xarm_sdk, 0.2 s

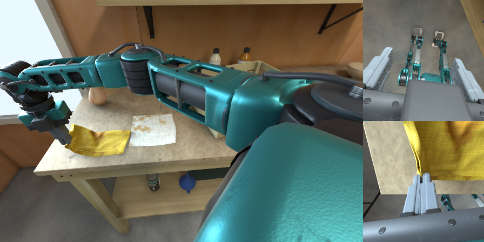R 586 -89 66, -1 -1 -100, -56 -83 2, 2. L 355 108 245, 0 0 -100, 0 -100 0, 94. Camera 94 -64 439, 47 -58 -67, -77 -64 0
right.set_servo_cartesian([586.3, -89.2, 66.0, 179.0, 0.1, -33.9])
right.set_gripper_position(18)
left.set_servo_cartesian([355.2, 107.6, 244.6, 180.0, 0.0, 0.1])
left.set_gripper_position(850)

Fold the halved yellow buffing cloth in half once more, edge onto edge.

right.set_servo_cartesian([591.6, -75.7, 48.0, 179.5, 0.0, -32.1])
right.set_gripper_position(8)
left.set_servo_cartesian([354.9, 107.4, 244.6, 180.0, 0.0, 0.1])
